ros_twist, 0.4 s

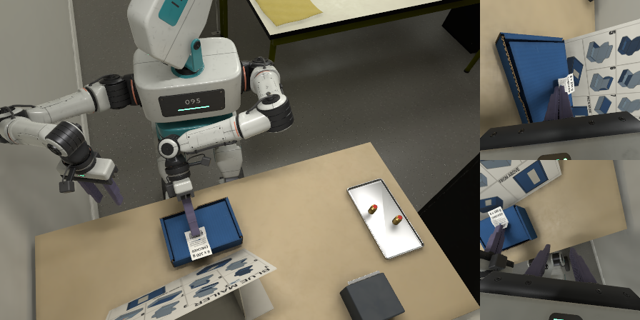R 413 -270 184, 6 7 -100, -35 -93 -9, 51. L 508 -50 83, 71 11 -70, 69 10 71, 0. Base. Camera 913 -9 1057, -54 12 -84, 19 98 2

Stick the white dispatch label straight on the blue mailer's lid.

right_twist: {linear: {x: 0.000, y: 0.000, z: 0.000}, angular: {x: 0.00, y: 0.00, z: 0.00}}
right_gripper: {position: 0.051}
left_twist: {linear: {x: -0.062, y: -0.009, z: -0.009}, angular: {x: 0.00, y: 0.00, z: 0.00}}
left_gripper: {position: 0.000}
cmd_vel: {linear: {x: 0.000, y: 0.000}, angular: {z: 0.000}}
